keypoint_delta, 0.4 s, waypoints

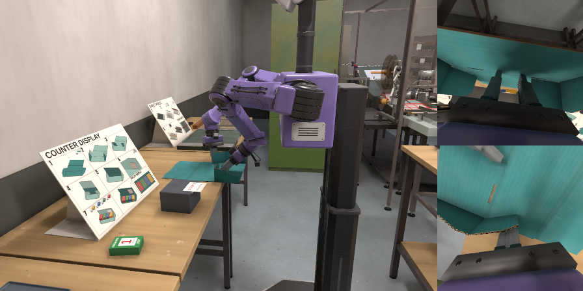R -35 472 1420, 5 99 -11, -92 0 -40, 0. L 11 473 1290, -70 69 18, -25 0 -97, 36. Base. Camera 1374, -1 27 96, 100 3 0

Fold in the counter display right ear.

R499501487507499510504499497 L498506500501502499501502499 B500500500
